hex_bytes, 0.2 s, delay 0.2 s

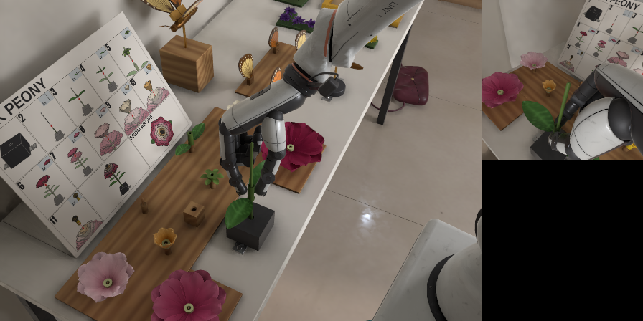R 14 664 558, -1 90 -43, -99 4 10, 2, tips 21 48 177, 23 82 178, 9 62 103, -14 57 92, -31 55 82. Camera 1540, 0 73 68, 100 0 0

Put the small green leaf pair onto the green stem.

8008008008078007F3EA07FF7F180080081F8008018028128017FF8137FD800816
